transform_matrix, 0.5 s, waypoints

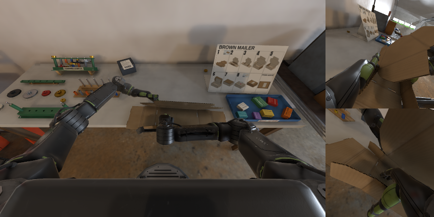R 365 2 719, 5 0 -100, 100 -5 5, 96, tips 15 -12 123, 21 105 124, 4 107 125, -13 107 122, -28 103 103. L 459 73 778, -72 -41 -56, -50 87 1, 0, tips 56 -104 74, 21 -106 124, 2 -107 124, -13 -107 122, -29 -104 102. Base. Head 0 55. Camera 91 1 1298, 57 0 -82, 0 -100 0
right matrix: 0.048 0.997 0.054 0.365 0.999 -0.048 0.001 0.002 0.003 0.054 -0.999 0.719; gripper: 0.096; thumb: 0.015 -0.012 0.123; index: 0.021 0.105 0.124; middle: 0.004 0.107 0.125; ring: -0.013 0.107 0.122; little: -0.028 0.103 0.103
left matrix: -0.484 -0.501 -0.717 0.459 -0.290 0.865 -0.409 0.073 0.825 0.010 -0.565 0.778; gripper: 0.000; thumb: 0.056 -0.104 0.074; index: 0.021 -0.106 0.124; middle: 0.002 -0.107 0.124; ring: -0.013 -0.107 0.122; little: -0.029 -0.104 0.102
base: 0.000 0.000 0.000
head: 0.001 0.960

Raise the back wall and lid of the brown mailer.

right matrix: 0.045 0.999 0.017 0.365 0.999 -0.045 0.003 0.000 0.003 0.017 -1.000 0.711; thumb: 0.015 -0.012 0.124; index: 0.021 0.105 0.125; middle: 0.005 0.111 0.125; little: -0.028 0.105 0.102
left matrix: -0.185 -0.672 -0.717 0.471 -0.370 0.724 -0.582 0.063 0.910 0.158 -0.383 0.791; gripper: 0.001; index: 0.022 -0.106 0.124; middle: 0.009 -0.105 0.126; ring: -0.013 -0.106 0.122; little: -0.029 -0.104 0.103
head: 0.000 0.959
